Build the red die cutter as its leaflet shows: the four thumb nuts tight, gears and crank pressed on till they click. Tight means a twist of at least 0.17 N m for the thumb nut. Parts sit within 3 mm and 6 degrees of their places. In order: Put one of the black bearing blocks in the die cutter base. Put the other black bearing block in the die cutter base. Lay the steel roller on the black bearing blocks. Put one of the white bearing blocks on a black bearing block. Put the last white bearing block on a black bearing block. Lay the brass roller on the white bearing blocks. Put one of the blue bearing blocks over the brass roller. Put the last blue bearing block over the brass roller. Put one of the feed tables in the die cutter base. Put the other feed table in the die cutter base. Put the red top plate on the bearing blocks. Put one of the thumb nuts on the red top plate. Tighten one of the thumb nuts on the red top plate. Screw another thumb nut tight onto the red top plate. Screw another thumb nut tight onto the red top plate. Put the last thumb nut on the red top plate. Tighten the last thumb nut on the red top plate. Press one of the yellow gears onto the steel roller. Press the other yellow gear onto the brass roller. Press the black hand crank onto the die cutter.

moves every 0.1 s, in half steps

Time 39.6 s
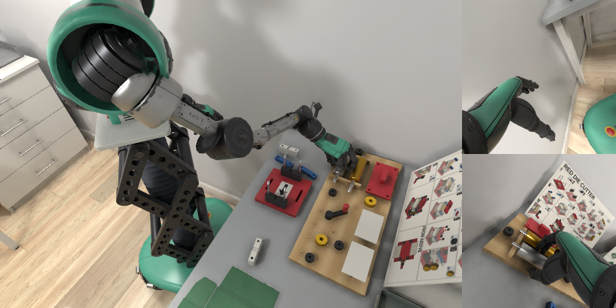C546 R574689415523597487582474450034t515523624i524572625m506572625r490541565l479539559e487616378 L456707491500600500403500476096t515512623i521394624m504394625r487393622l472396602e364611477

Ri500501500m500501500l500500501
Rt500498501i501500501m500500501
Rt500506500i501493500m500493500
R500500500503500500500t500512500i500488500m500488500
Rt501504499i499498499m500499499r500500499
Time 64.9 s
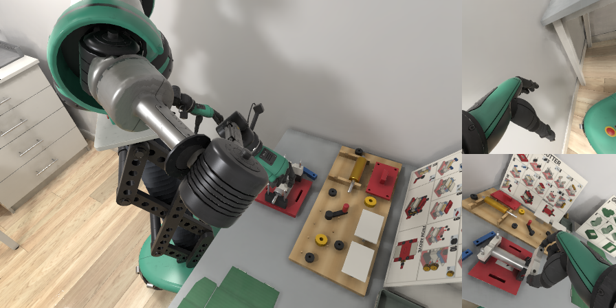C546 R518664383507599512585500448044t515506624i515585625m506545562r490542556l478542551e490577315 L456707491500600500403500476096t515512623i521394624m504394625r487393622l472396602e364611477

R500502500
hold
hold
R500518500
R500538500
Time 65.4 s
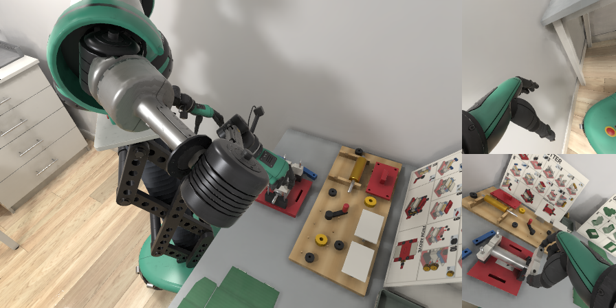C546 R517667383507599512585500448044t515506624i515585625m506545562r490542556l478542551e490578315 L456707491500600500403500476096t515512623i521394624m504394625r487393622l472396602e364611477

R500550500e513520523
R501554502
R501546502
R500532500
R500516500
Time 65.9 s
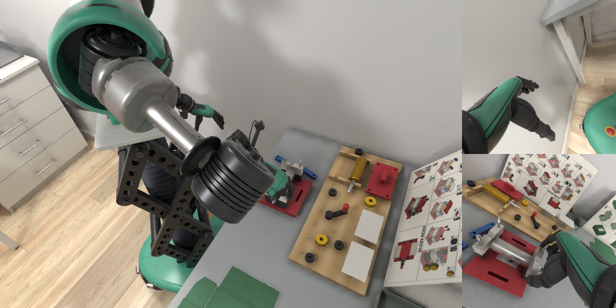C546 R518678383507599512585500448044t514506624i514585625m506545562r490542556l478542551e493583320 L456707491500600500403500476096t515512623i521394624m504394625r487393622l472396602e364611477

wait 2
Rt501509500i501491500
Rt500499500i500499500
Ri500501500
Rt500499500i500501500
Rt500499500i500502500
Rt500498500i500503500
Rt500493500i500508500m500499504r500500503l501498502
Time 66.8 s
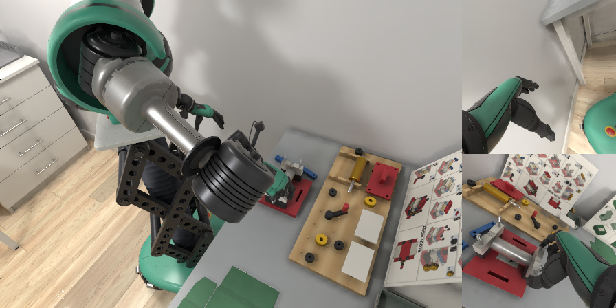C546 R518679383507599512585500448049t514503624i514588625m506545562r490542556l478542551e493584320 L456707491500600500403500476096t515512623i521394624m504394625r487393622l472396602e364611477

Rt501495500m500499506r500499504l500499503
Rt501498500i501504500m500500507r500498507l500498506
Rm500500506
R500490500t500501500m500500505r500500503l500500502
R500476500m500500504r500500502l501500502
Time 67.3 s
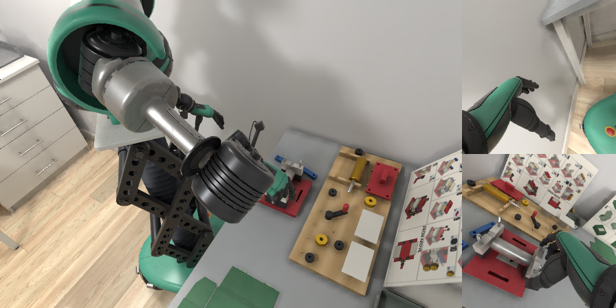C546 R518678383507599512585500448056t515498624i515595625m506544572r490540563l478539557e493583320 L456707491500600500403500476096t515512623i521394624m504394625r487393622l472396602e364611477

R503460500r500500502
R510446503m500500501
R521442511499500498500r500500501l500500501e507470492
R539446517
R561458526499500498500
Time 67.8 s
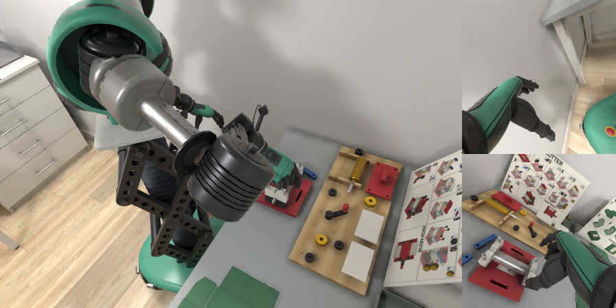C546 R522664385508599511585499448055t515499624i515595625m506544574r490540566l479539559e493577318 L456707491500600500403500476096t515512623i521394624m504394625r487393622l472396602e364611477

R584472533498500497500
R599484539498500497500
R608498542498500497500e539502553
R610510543498500494500e541504562
R610518543498500494500e537512570
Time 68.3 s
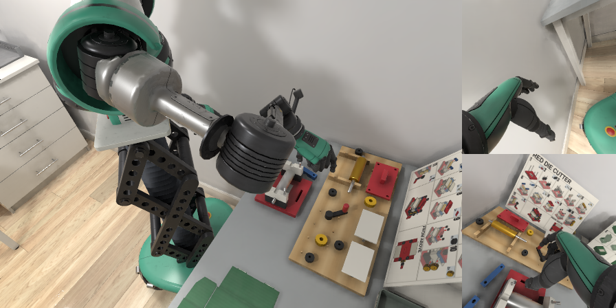C546 R549662394511599509585495448055t515499624i515595625m506544574r490540566l479539559e502577329 L456707491500600500403500476096t515512623i521394624m504394625r487393622l472396602e364611476

R610526543498500494500e531516572
R608532542498500494500e528522580
R599538539e520530584
R587540536499500496500e513530581
R571540528499500496500
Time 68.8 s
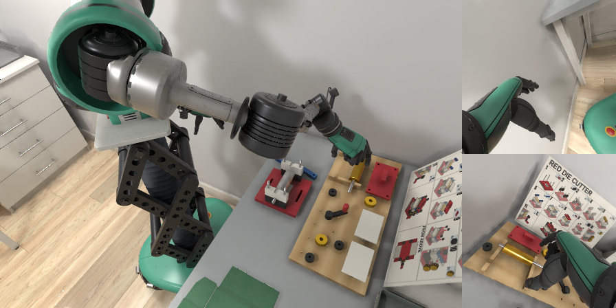C546 R578671405514599507585492448055t515499624i515595625m506544574r490540566l479539559e510583351 L456707491500600500403500476096t515512623i521394624m504394625r487393622l472396602e364611476

R552540520499500496500
R533536512499500496500
R515530503
R504522499
hold
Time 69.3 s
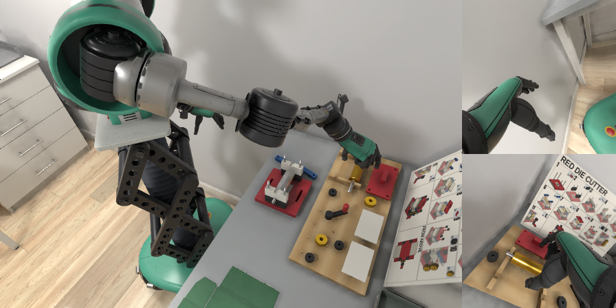C546 R586679408516599507585490448055t515499624i515595625m506544574r490540566l479539559e509590363 L456707491500600500403500476096t515512623i521394624m504394625r487393622l472396602e364611476

hold
hold
Rm500500501
Rt500497500i502503500m500501511
Rt500493500i505507500m499509532
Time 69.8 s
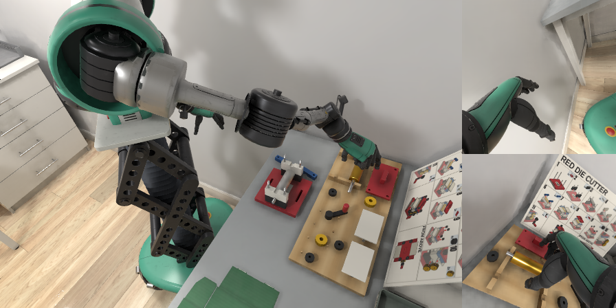C546 R586680408516598507585490448058t515497624i516597625m506544582r490540566l479539559e509590363 L456707491500600500403500476096t515512623i521394624m504394625r487393622l472396602e364611477

Rt500491499i506508500m499537546
Rt500493499i506507499m501559536
Rm501544516
R500500500m501527501
hold
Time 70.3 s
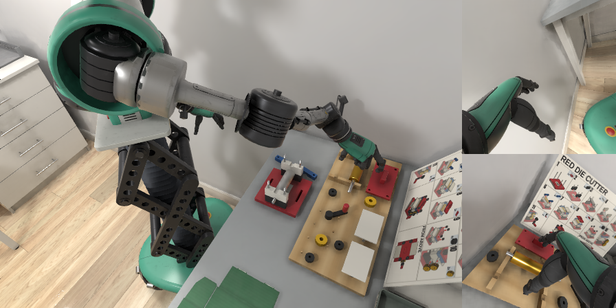C546 R586680408516598507585490448096t515488623i523606624m506601626r490540566l479539559e509590363 L456707491500600500403500476096t515512623i521394624m504394625r487393622l472396602e364611477

hold
hold
R500500503e488520494
Re480536491
Re479538489
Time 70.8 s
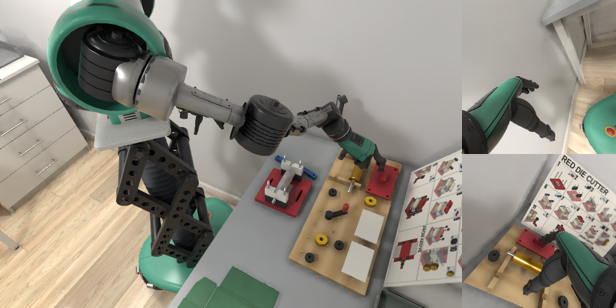C546 R586680408516599507585490448096t515488623i524606624m506606625r490540566l479539559e507594362 L456707491500600500403500476096t515512623i521394624m504394625r487393622l472396602e364611477

R500500497e477538490
Re475538494
Re473536498
Re474536503
Re472536507
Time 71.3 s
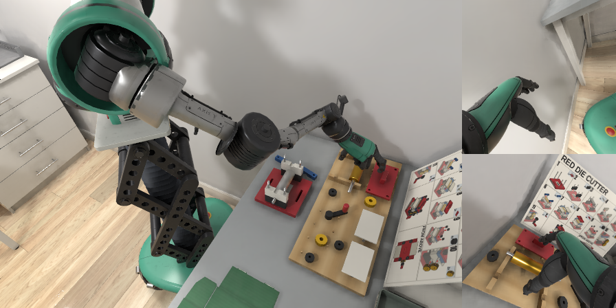C546 R586680408516599507585490448096t515488623i523606624m506606625r490540566l479539559e500604361 L456707491500600500403500476096t515512623i521394624m504394625r487393622l472396602e364611477

Re472536510
Re472534512
Re470534516
Re469530519
Re470528524
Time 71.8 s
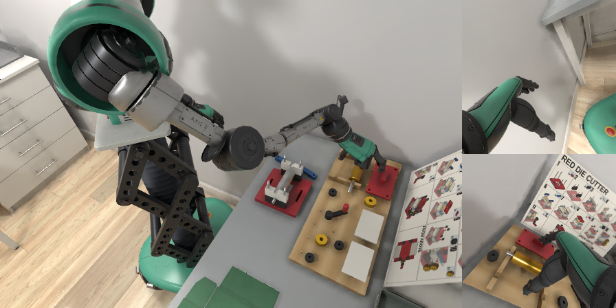C546 R586680408516599507585490448096t515488623i524606624m506606625r490540566l479539559e492613365 L456707491500600500403500476096t515512623i521394624m504394625r487393622l472396602e364611477

Re470526526
R500500500e468524530
Re472520530
hold
hold
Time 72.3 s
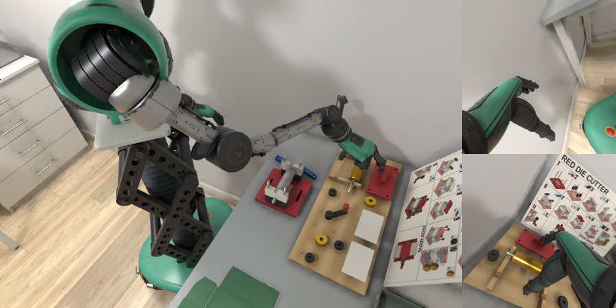C546 R586680408516599507585490448096t515488623i524606624m506606625r490540566l479539559e486618372 L456707491500600500403500476096t515512623i521394624m504394625r487393622l472396602e364611477

hold
R500502500t500510501i500495501m500494500
R500506500t500515501i500489501m500489500
R498508501t500515501i500488501m500487501
R498508501t500513500i500489500m500488500
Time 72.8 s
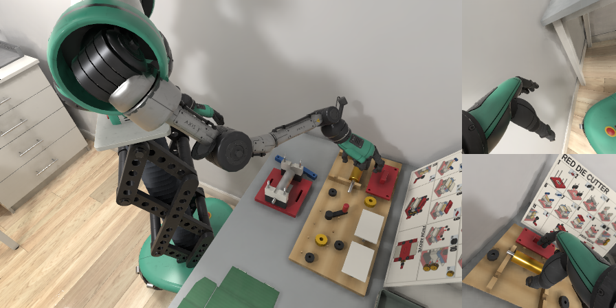C546 R586681408516598507585490448074t515504624i523593626m506594626r490540566l479539559e486618372 L456707491500600500403500476096t515512623i521394624m504394625r487393622l472396602e364611477

R498508501t500513500i500489500m500488500
R500506500499500498500t500513500i500489500m500488500
R500504500t500506500i500489500m500488500
R498506501t500503500i500495500m500495500
R498516501t500502500i500495500m500495500
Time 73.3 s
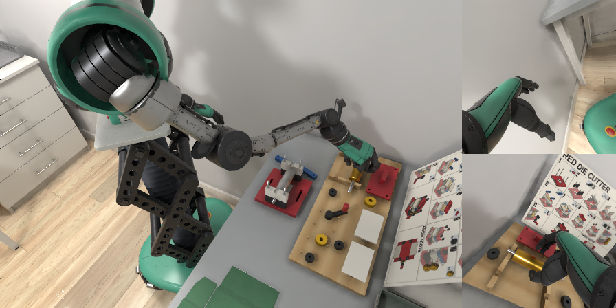C546 R586683408517598506585489448046t515517624i523579626m506578625r490540566l479539559e486618373 L456707491500600500403500476096t515512623i521394624m504394625r487393622l472396602e364611477

R500528500i500498500m500498500
R500530500t501508499i500495499m500495499r500500498l500500499
R498526501t500501500i500498500m500499500r500500501l501500500
R498514501r500500501
Rl500500501
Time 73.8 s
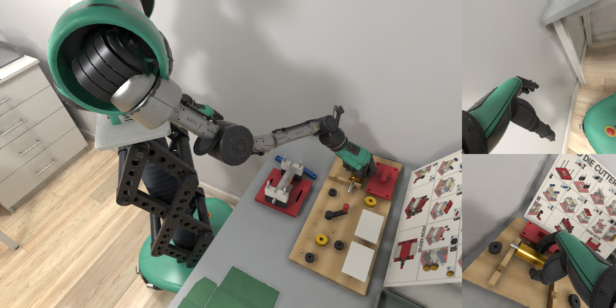C546 R585689408517598506585489448040t515519624i523575626m506575625r490540566l479539560e487617376 L456707491500600500403500476096t515512623i521394624m504394625r487393622l472396602e364611477

hold
Rt500499500
Rt500503500i500496500m500497500
R502500499t500509500i500491500m500491500
R502500499502498499500t500512500i500487500m500488500
Rt500511500i500497500m500489500
R498500501498500501500t501506498i500496498m500498498r500500499l500500499
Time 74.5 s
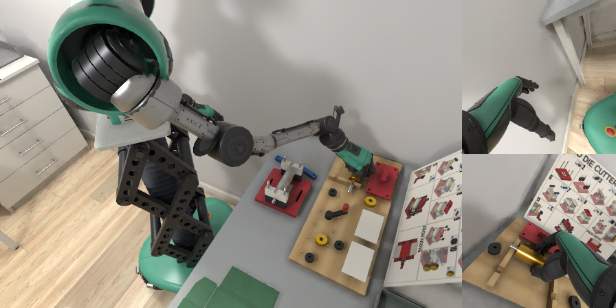C546 R586689408517598507585489449026t515526625i524568627m506567627r490540566l478539560e487617375 L456707491500600500403500476096t515512623i521394624m504394625r487393622l472396602e364611477

Rt502519493i499490496m500493495r500500497l501500497
Rt503530487i498484494m499486492
Ri498483494r500500497l501501497
Rt503531488i497481495m499484494r500500497
Rl500500498
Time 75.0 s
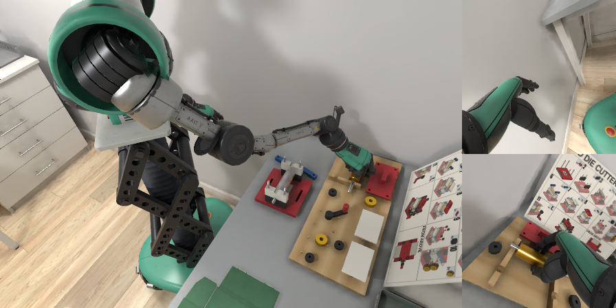C546 R586690408517598506585489449024t515528624i524568625m506567625r490540562l479540556e487617376 L456707491500600500403500476096t515512623i521394624m504394625r487393622l472396602e364611477

Rr500500497l500500498
Rl500500498
Ri498481494m500484493r500500497l500501498
hold
hold
R500494500r499501499l500501498
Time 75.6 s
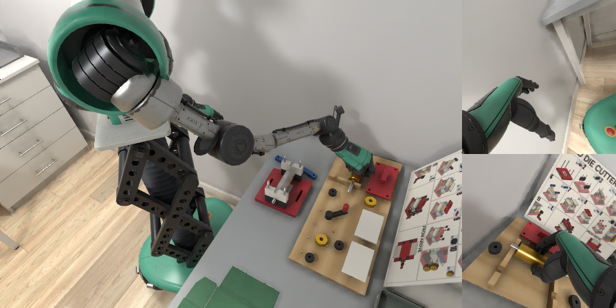C546 R586690408517598506585489449024t515528624i523567626m506567625r491540558l479541552e487617376 L456707491500600500403500476096t515512623i521394624m504394625r487393622l472396602e364611477

R500490500
R500482500
R500472500i498482494r500501499
R500466500
R497468500
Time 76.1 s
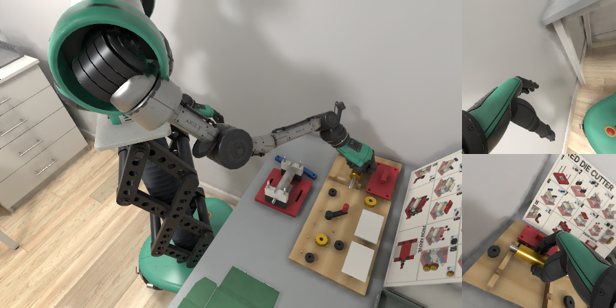C546 R586685408517598506585489448024t515527624i523567626m506567625r490542556l478542551e486618374 L456707491500600500403500476096t515512623i521394624m504394625r487393622l472396602e364611477

R497474500r500502499
R500486500
hold
hold
hold
hold
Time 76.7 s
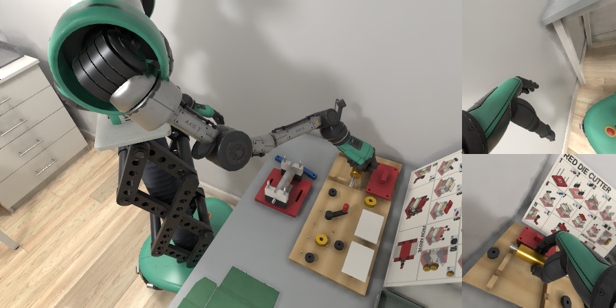C546 R586683408516598506585489449024t515527624i523567626m506567625r490543556l478542551e486618373 L456707491500600500403500476096t515512623i521394624m504394625r487393622l472396602e364611477

R492478499
R485460497
R464444490502500499500e477518455
R442434485e463524440
R417426482e448528434
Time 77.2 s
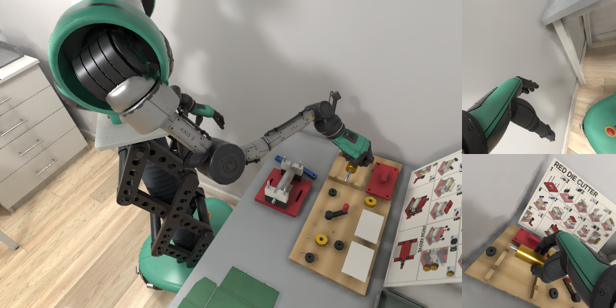C546 R578673406517598507585488448024t515527624i523567626m506567625r490543556l478542551e480622364 L456707491500600500403500476096t515512623i521394624m504394625r487393622l472396602e364611477

R399426478503500500500e438526434
R385436474e429522433
R381448472e425514434
R377468470500500500500e421508435
R377484470503500500500e415502435
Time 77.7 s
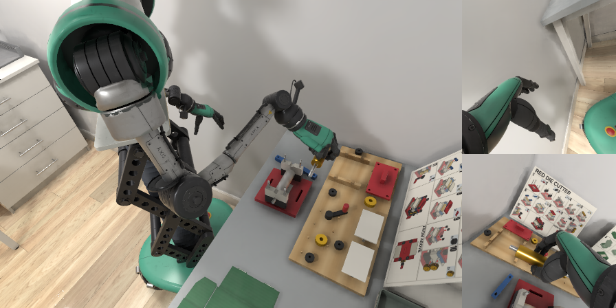C546 R548658400519598508585488448024t514527624i523567626m506567625r490543556l478542551e460627346 L456707491500600500403500476096t515512623i521394624m504394625r487393622l472396602e364611477

R384508472e417496441
R400526477e428490450
R429542485500500500500e444490465
R455550492e463492479
R478544495e481496492
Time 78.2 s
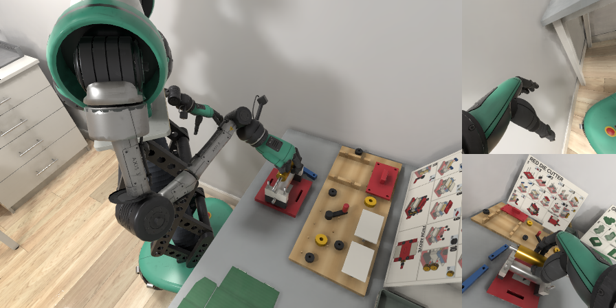C546 R525666395519598510585489448024t514527624i523567626m506567625r490543556l478542551e443625335 L456707491500600500403500476096t515512623i521394624m504394625r487393622l472396602e364611477

R493530498e492498499
R499514498e498500501
R497502500
hold
hold
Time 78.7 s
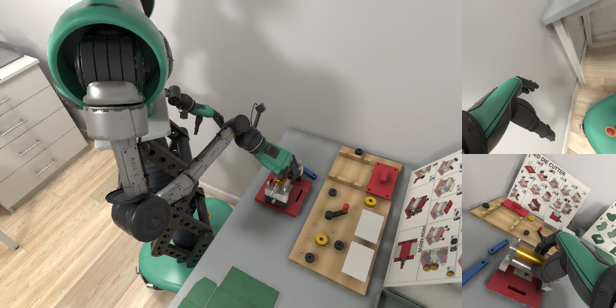C546 R524671395519598510585489448024t514527624i523567626m506567625r490543556l478542551e441625335 L456707491500600500403500476096t515512623i521394624m504394625r487393622l472396602e364611477

R498494501500504500500
hold
R497496500498504501500
R497496500498504501500
R497498500
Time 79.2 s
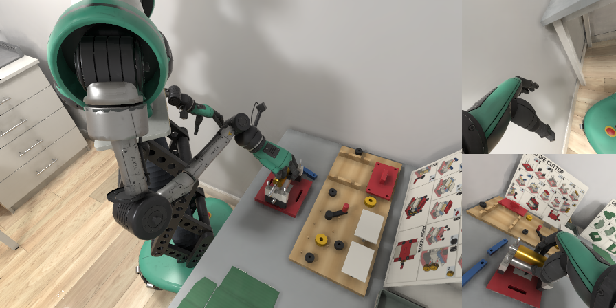C546 R524671395518598508583489445024t514527624i523567626m506567625r490543556l478542551e441626337 L456707491500600500403500476096t515512623i521394624m504394625r487393622l472396602e364611477

R498502501
R498506501
R498506501
R499502498
hold
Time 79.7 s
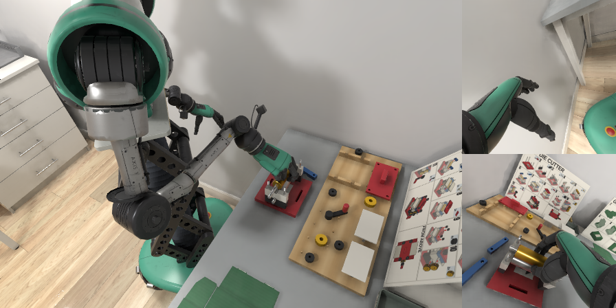C546 R524673395518598508583489445024t514527624i523567626m506567625r490543556l478542551e441626337 L456707491500600500403500476096t515512623i521394624m504394625r487393622l472396602e364611477

hold
R498496501
R498494501
R500484500
R499476498
R499480498
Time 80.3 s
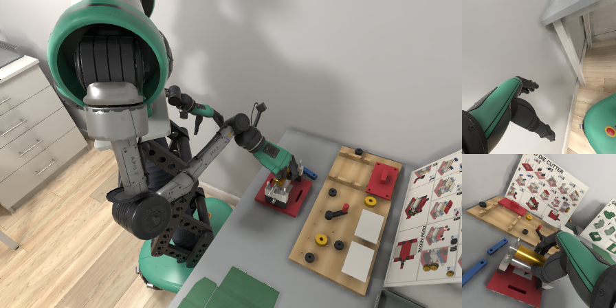C546 R524671395518598509583489445024t514527624i523567626m506567625r490543556l478542551e441626337 L456707491500600500403500476096t515512623i521394624m504394625r487393622l472396602e364611477

hold
R500494500
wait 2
R501494502503498498500
R501496502506496495500
R500498500505496496500
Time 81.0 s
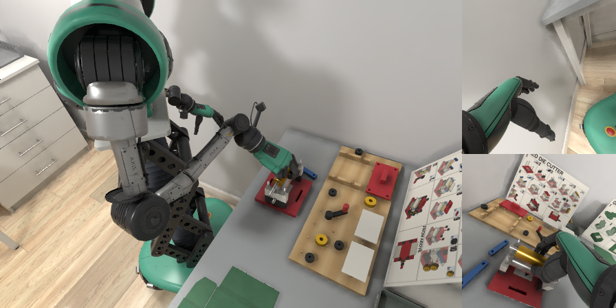C546 R524670395520597511584489446024t514527624i523567626m506567625r490543556l478542551e440625336 L456707491500600500403500476096t515512623i521394624m504394625r487393622l472396602e364611477

R502498499503498498500
R502502499503498498500
R500508500
R497510500
R497508500
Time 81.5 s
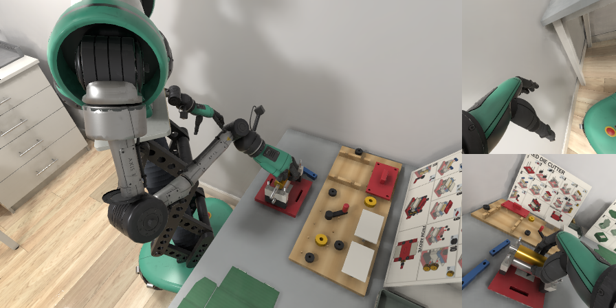C546 R525673395521597513584489448024t514527624i523567626m506567625r490543556l478542551e440625334 L456707491500600500403500476096t515512623i521394624m504394625r487393622l472396602e364611477

R498502501t505532487m500485494
hold
hold
R500506500498500501500
R499516498e506502501
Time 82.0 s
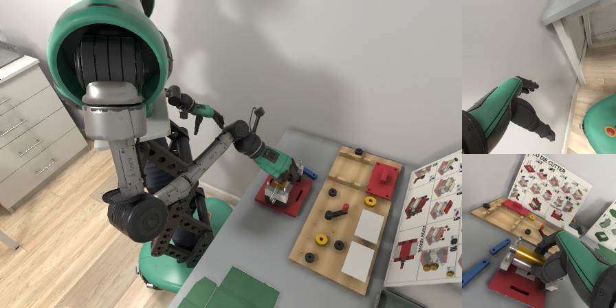C546 R525674395521597513584489448024t515527624i523567626m507567625r490543556l478542551e440625335 L456707491500600500403500476096t515512623i521394624m504394625r487393622l472396602e364611477

Re504500499
R500500500
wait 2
R500500500t504525492i499487496m499489496
Rt501509498i500495499m500496499
Rt500499500i500501500m500501500
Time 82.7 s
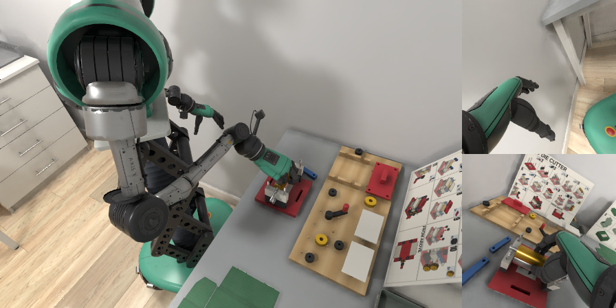C546 R525676395521597513584489448025t515527624i524567626m506567625r490543556l478542551e440625335 L456707491500600500403500476096t515512623i521394624m504394625r487393622l472396602e364611477

Rt500499500m500501500
Rt500499500i499502500m500502500
Rt500499500i500502500m500502500
Rt500495500i500505500m500505500r500499501l500499501
Rt500493500i500506500m500506500r500499502
